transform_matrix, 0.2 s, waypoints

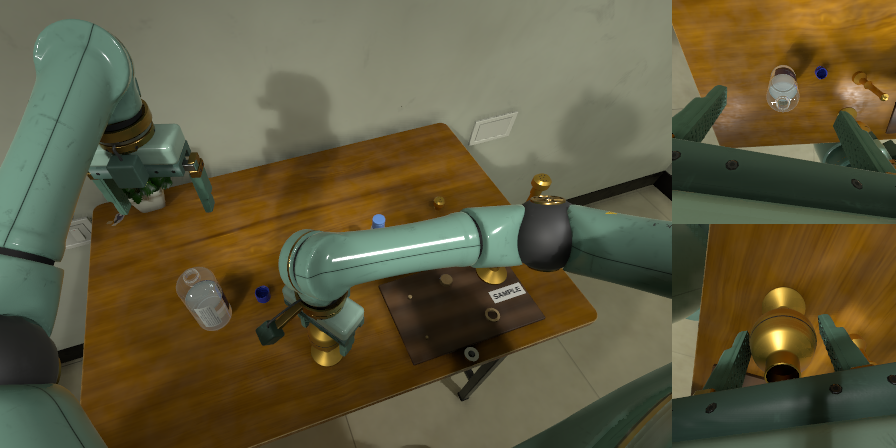R 409 115 74, 0 0 -100, 86 50 0, 68. L 601 275 262, 0 0 -100, -36 -93 0, 110. Camera 169 181 678, 57 -22 -79, -38 -92 -2
right matrix: -0.504 0.864 -0.002 0.409 0.864 0.504 0.000 0.115 0.001 -0.001 -1.000 0.074; gripper: 0.068
left matrix: 0.932 -0.363 -0.004 0.601 -0.363 -0.932 0.000 0.275 -0.004 0.001 -1.000 0.262; gripper: 0.110

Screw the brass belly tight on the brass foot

right matrix: -0.832 0.555 -0.002 0.409 0.555 0.832 -0.001 0.115 0.001 -0.002 -1.000 0.073
